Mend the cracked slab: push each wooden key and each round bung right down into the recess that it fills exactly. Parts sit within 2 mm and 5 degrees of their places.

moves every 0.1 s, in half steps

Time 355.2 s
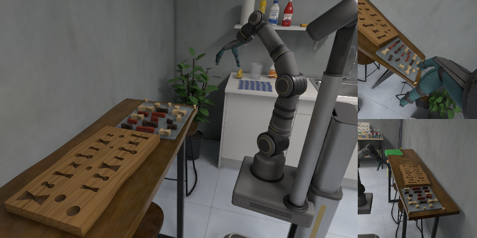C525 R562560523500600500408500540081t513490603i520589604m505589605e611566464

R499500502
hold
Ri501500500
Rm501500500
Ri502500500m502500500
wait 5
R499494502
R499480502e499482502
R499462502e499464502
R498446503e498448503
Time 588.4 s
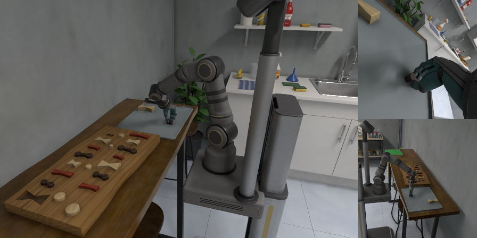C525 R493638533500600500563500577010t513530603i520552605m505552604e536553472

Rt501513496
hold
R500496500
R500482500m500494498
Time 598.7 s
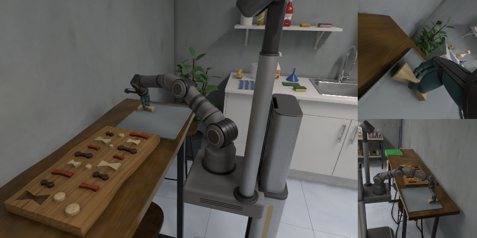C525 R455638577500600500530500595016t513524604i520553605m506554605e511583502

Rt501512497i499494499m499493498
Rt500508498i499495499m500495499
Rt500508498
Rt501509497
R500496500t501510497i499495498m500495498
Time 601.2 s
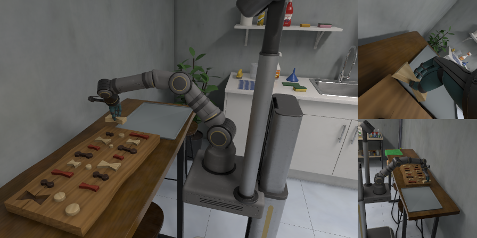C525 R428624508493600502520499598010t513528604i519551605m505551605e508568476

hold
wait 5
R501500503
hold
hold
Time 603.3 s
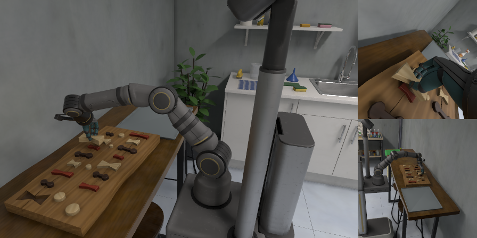C525 R414624459493600502520500598011t513528604i519551605m505551605e494569430

B501571500
B501571500
B502570501
B502568501
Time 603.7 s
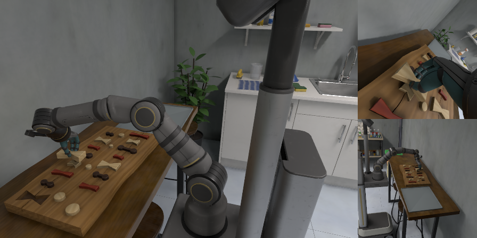C525 R405624429493600502520500598011t513528604i519551605m505551605e485569401

B501566500
B501562500
B501557500
B501550500
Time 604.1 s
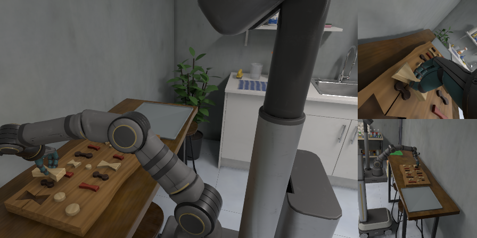C525 R397624404493600502520499598011t513528604i519551605m505551605e478569375

B501544500
B501537500
B500529500
B500520500
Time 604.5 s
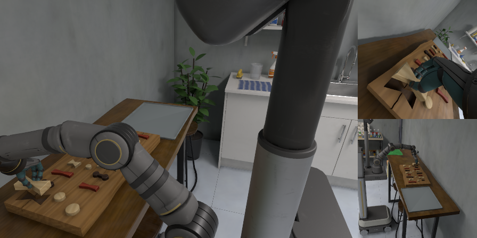C525 R393624390493600502520499598011t513528604i519551605m505551605e473569360

B500511500
hold
hold
hold
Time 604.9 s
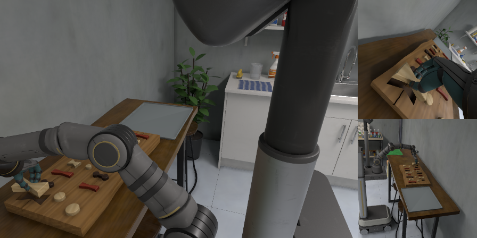C525 R393624389493600502520500598011t513528604i519551605m505551605e472568357

hold
hold
hold
R503518499
R503536495501500503500
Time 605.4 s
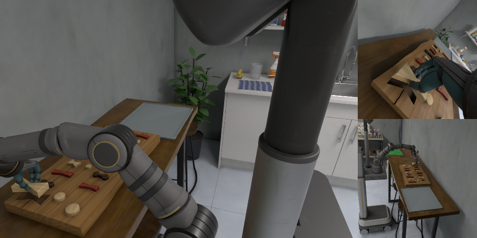C525 R393624389493600502520500598011t513528604i519551605m505551605e472569357

R503538495
R502528497
R504516500
R504510500499500497500
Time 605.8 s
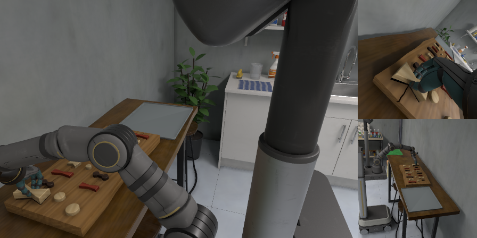C525 R393630388492600502520499598010t512528604i519551605m505551604e472568357

R502508501498500492500t500508498i500496499m499496499
R499508502497500486500
Rt500510497i500495499
Rt501513496i500494498m500495498
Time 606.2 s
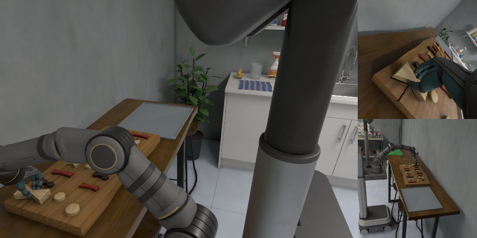C525 R393630388497600501520499598011t513527604i520551605m505550605e470570357

Rt501514495m500494498
hold
hold
R501504503492500502500
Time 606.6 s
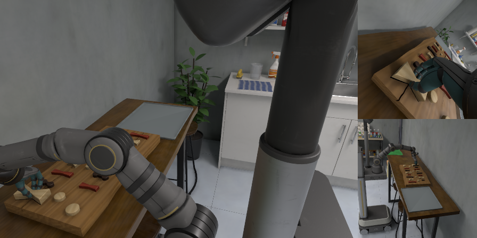C525 R393630388498600501520499598011t513527604i520550605m505550605e470571357

R502502501485500502500
R501504503484500499500
R499508502489500495500
R498510499494500494500
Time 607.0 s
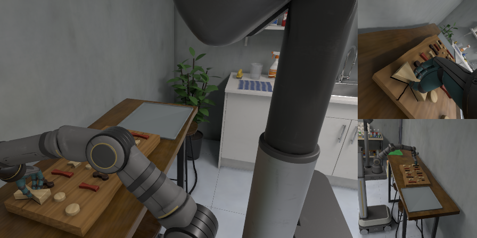C525 R393630388498600494520506598011t513527604i520551605m505550605e470571358

hold
hold
hold
hold
R498498499501500503500
